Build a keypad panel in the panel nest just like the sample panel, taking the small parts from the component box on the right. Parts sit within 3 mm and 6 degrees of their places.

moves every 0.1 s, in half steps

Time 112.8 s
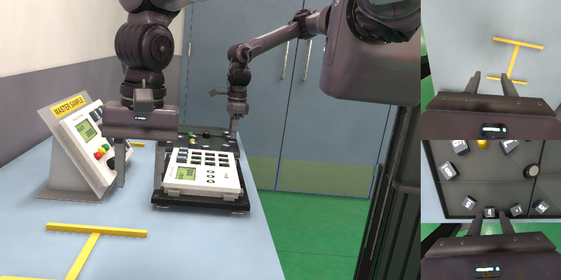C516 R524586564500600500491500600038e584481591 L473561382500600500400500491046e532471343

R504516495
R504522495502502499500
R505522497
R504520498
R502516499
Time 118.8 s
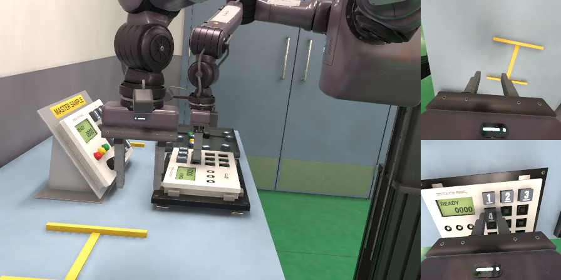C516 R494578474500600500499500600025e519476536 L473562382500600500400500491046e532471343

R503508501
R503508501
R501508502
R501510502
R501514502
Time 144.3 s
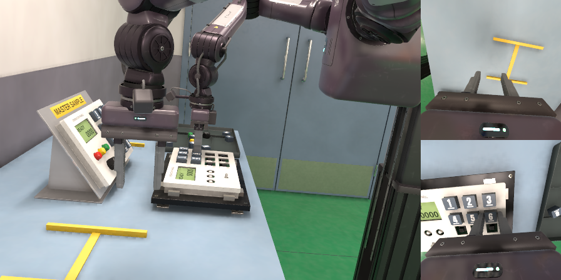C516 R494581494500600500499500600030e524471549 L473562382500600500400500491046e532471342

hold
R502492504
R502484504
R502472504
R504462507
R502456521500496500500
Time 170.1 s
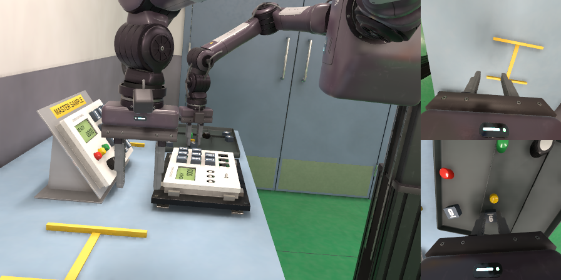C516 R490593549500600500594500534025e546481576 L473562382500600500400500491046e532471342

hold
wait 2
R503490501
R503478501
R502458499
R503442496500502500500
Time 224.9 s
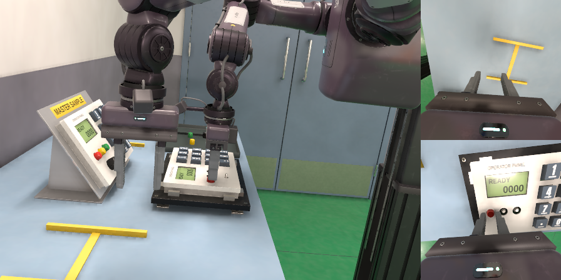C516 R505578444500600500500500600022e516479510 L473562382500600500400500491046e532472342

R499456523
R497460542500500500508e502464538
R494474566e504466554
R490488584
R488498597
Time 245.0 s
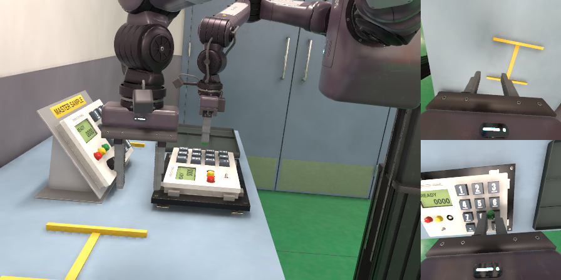C516 R500571488500600500499500600016e527473553 L473562382500600500400500491046e532472342

R520498392e459492409
R520500397e466484400
R517506408
R515512422
R511518444
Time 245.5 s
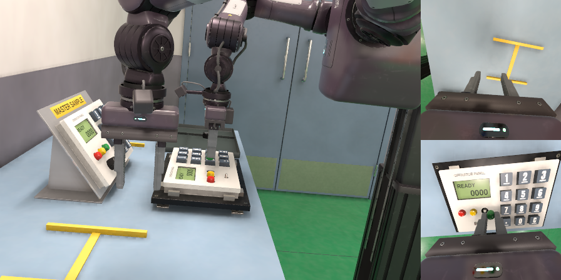C516 R504573462500600500499500600016e518474530 L473562382500600500400500491046e532472342

R507522467
R504520486
R503514496
R503508501
hold
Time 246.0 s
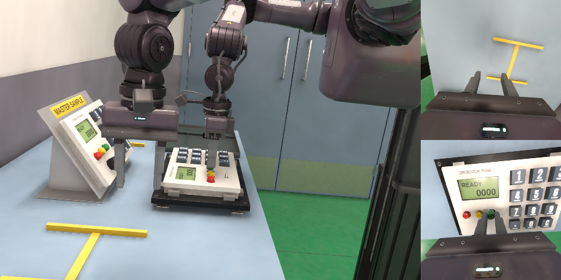C516 R504578459500600500499500600016e517477525 L473562382500600500400500491046e532472342

hold
hold
hold
hold
R503498505
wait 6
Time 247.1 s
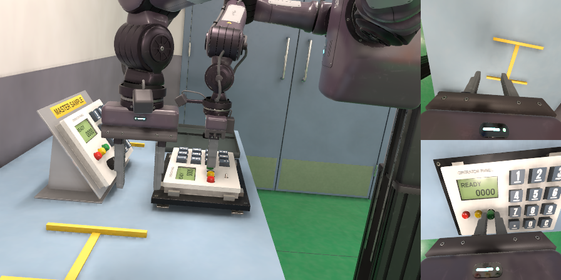C516 R504578459500600500499500600016e517477525 L473562382500600500400500491046e532472342

R504500503501502502500
R505502502
R505506502
R504508503
R503508501
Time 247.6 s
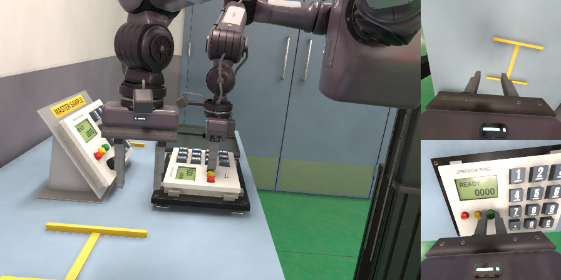C516 R504579460499600500500500600016e517478525 L473562382500600500400500491046e532472342

R503508501
R503508501
R501508502
R503508501
R503508501
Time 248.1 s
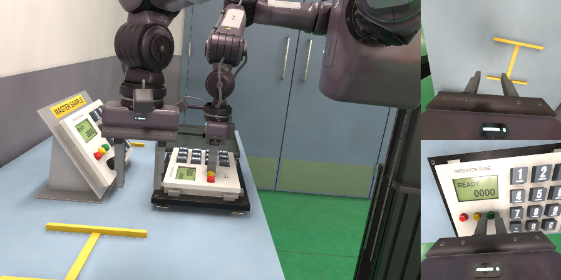C516 R504581459499600500500500600016e517479524 L473561382500600500400500491046e532472342

R503512501
R504516503
R503520501
R503524501
R503524501
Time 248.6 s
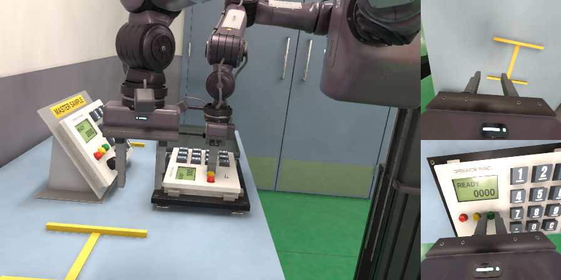C516 R504582460499600500500500600016e517480524 L474561382500600500400500491046e532472343

R501500502
hold
hold
R503500501
hold
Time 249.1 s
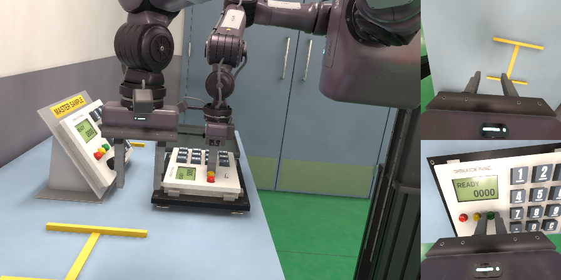C516 R504582460499600500500500600016e517480525 L473561382500600500400500491046e532472342

hold
R503500501500500500510
R503500501500500500506
hold
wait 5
R503492501
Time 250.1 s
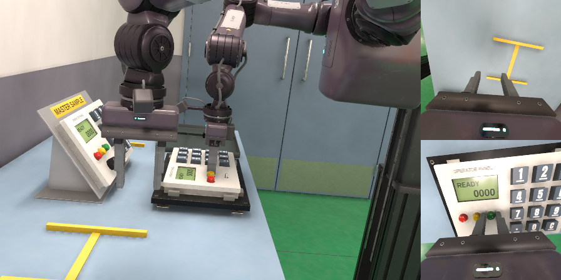C516 R504582459499600500500500600022e517480524 L473562382500600500400500491046e532472342

R504482503
R502470504
R502460508
R502456521
R501460540500500500518
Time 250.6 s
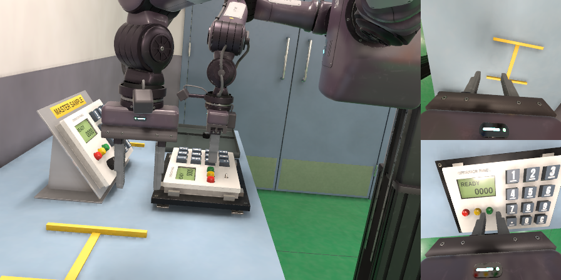C516 R504573461499600500500500600022e517475528 L473562382500600500400500491046e532472342

R499472564
R500486581
R499498598
R498504605e534490582
R498506607e540490581
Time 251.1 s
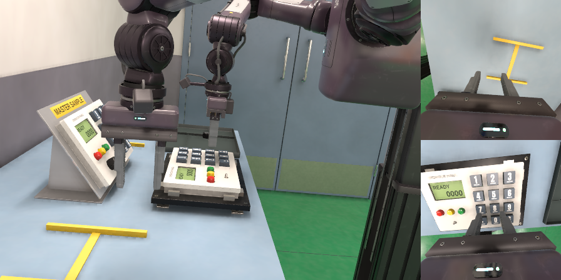C516 R504570484499600500500500600040e524471548 L473561382500600500400500491046e532472342

R498506607e545494578
R500506608
R499504609
R499506609
R498506607
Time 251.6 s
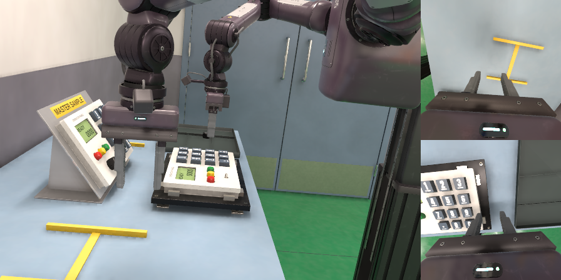C516 R503572514499600500500500600040e540470569 L473562382500600500400500491046e532472342

R498506607e557498549
R498506607
R499506606
R499506606
R498506607
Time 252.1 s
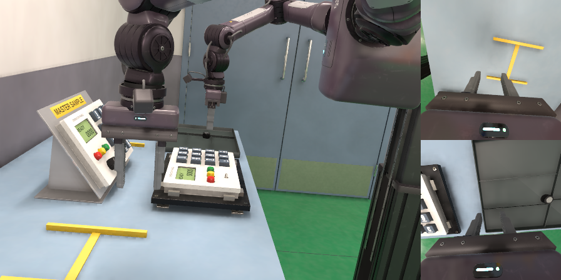C516 R502574543499600500500500600040e557471582 L473561382500600500400500491046e532472342

R498504607500500500500e544518524
R498504607
R498506607
R498510600
R500514590e509516504
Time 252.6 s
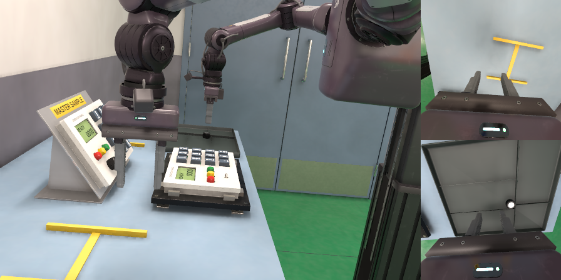C516 R501576572500600500499500600040e567475587 L473561382500600500400500491046e532472342

R500522572e498518501
R499528555e489516497
R501532531
R502530512
R501522502
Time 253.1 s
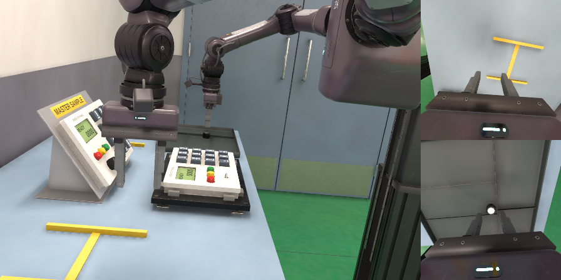C516 R501584585500600500500500600040e567479587 L473561382500600500400500491046e532472342

R502516499
R502506499500500500500
hold
hold
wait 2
R503498496
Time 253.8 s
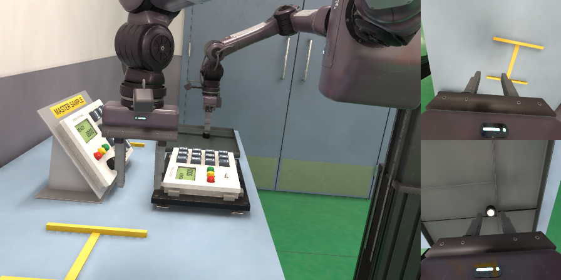C516 R501586585500600500500500600040e566480587 L473561382500600500400500491046e532472342

hold
R501498497
hold
hold
hold
R504514500500494500500
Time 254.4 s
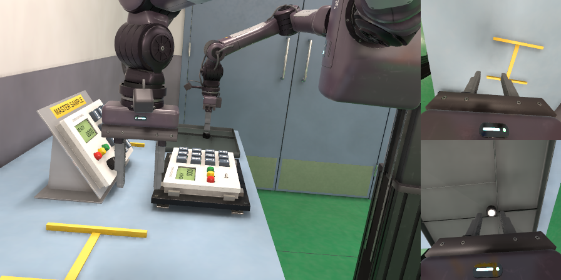C516 R501586585500600500500500600040e566480587 L473561382500600500400500491046e532472342

R504526500502490499500e486520496
R502530499
R500526500500498500500
R502514499
hold
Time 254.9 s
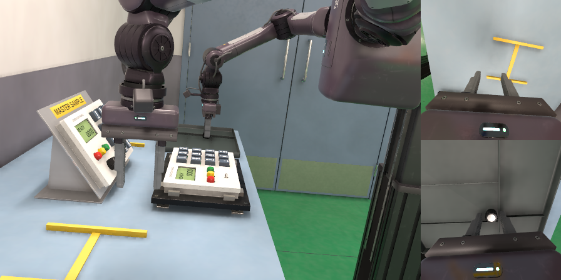C516 R501593585501600500495500600041e564483586 L473561382500600500400500491046e532472342

R502498499501500502460
hold
hold
hold
hold
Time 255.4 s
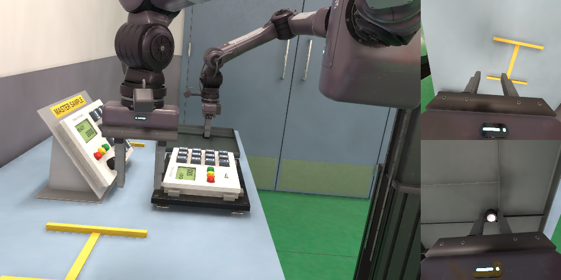C516 R501593585500600501495499600027e564483586 L473561382500600500400500491046e532472342

hold
hold
hold
R502490499
R502476499
R502456499
